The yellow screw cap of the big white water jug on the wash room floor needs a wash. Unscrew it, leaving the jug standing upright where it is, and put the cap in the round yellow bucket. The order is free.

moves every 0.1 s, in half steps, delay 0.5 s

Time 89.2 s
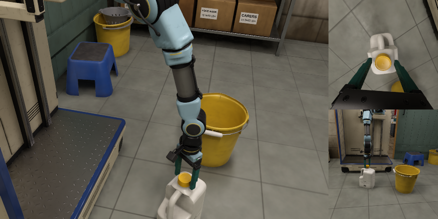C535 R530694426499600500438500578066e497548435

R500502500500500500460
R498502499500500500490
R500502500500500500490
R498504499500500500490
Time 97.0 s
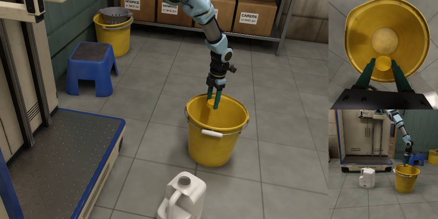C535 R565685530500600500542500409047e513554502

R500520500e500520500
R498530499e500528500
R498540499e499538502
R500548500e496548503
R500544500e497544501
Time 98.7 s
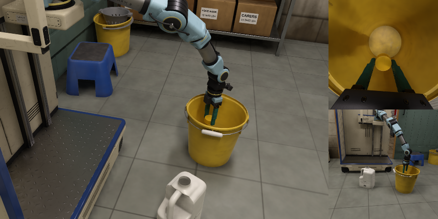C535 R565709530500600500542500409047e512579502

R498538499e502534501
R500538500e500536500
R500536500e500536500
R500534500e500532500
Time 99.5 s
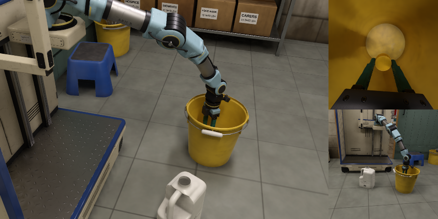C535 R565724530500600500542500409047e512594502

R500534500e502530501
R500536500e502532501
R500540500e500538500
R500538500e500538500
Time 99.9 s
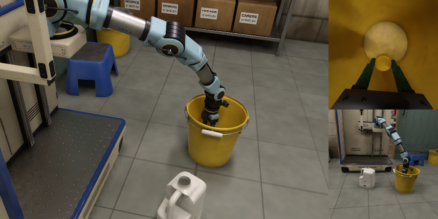C535 R565732530500600500542500409047e512602502

R500536500e500534500
R500532500e503528499
R500526500e505520498
R500516500e505512498
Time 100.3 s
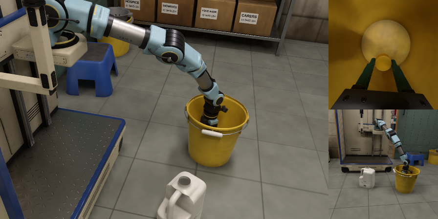C535 R565739530500600500542500409047e512609502

hold
R500502500
hold
hold
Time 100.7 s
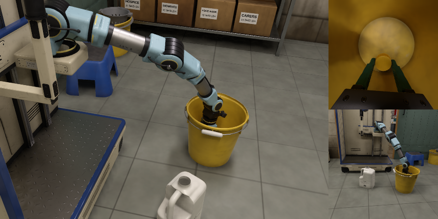C535 R565745530500600500542500409047e512614502

R500520500
R500534500
R497542501
R500538500
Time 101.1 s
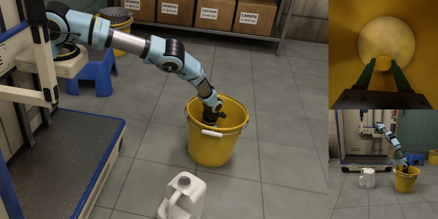C535 R565746530500600500542500409047e513615502

R500532500
R500522500498500499500
R498514499
hold
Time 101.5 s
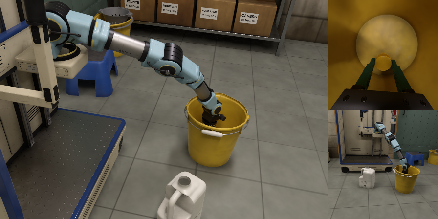C535 R565751530500600500542500409047e510622503

hold
R500502500500500500500
hold
hold
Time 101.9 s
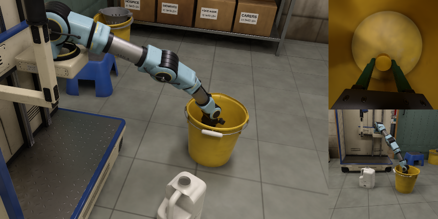C535 R565755530500600499542499409047e508628504

hold
hold
R500502500500500500519
hold
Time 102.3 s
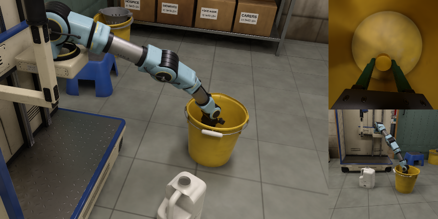C535 R565755530500600499542499409047e508627504

hold
hold
R500500500
R500490500
R500474500
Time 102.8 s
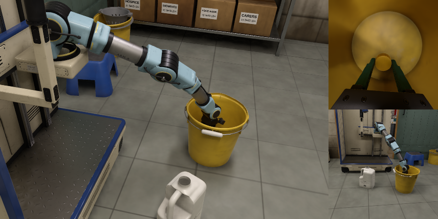C535 R565755530500600499542499409057e508627504

R498448499
R500424500
R501408498
R500400500501500503500
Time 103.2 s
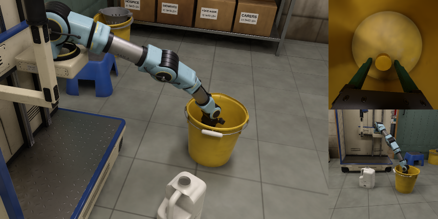C535 R565755530500600499542499409066e508627504

R500398500e513394486
R500400500
R500400500
R501398498
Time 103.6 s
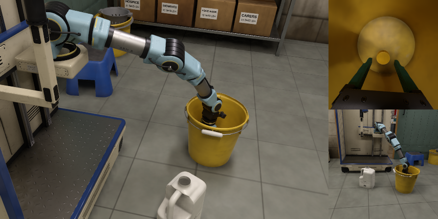C535 R565741530501600499542499409066e515606500

R500400500
R500400500
R500400500
R500404500e483424490
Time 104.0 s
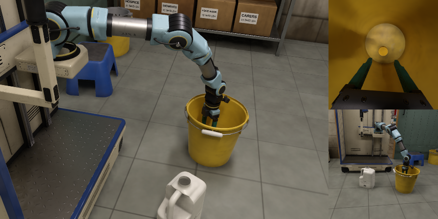C535 R565721530500600500542500409066e517589498

R501418498
R500432500
R498452499
R500470500
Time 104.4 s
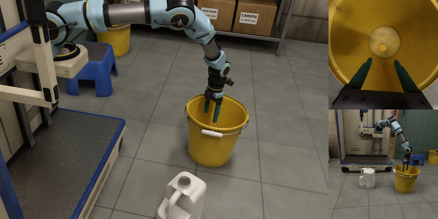C535 R566695530500600500542500409066e515565493

R501488498
hold
hold
hold
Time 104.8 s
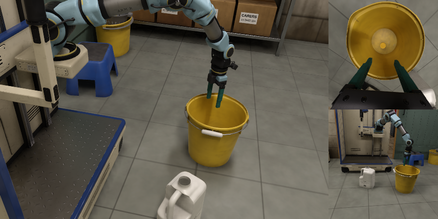C535 R565677530500600500542500409066e511553491

hold
hold
hold
hold
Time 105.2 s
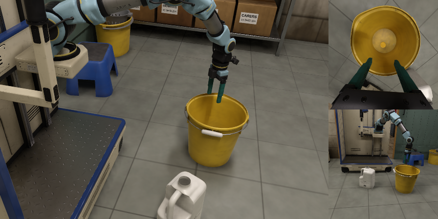C535 R566674530500600500542500409066e511552491

hold
hold
hold
hold
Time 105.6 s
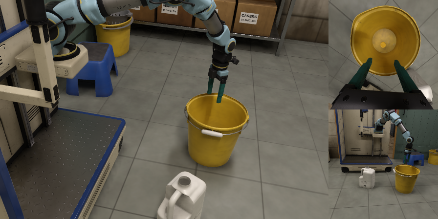C535 R566675530500600500542500409066e511552491

hold
hold
hold
hold
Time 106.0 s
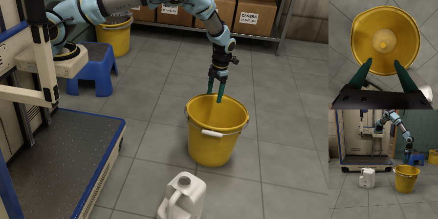C535 R566675530500600500542500409066e511552491

done
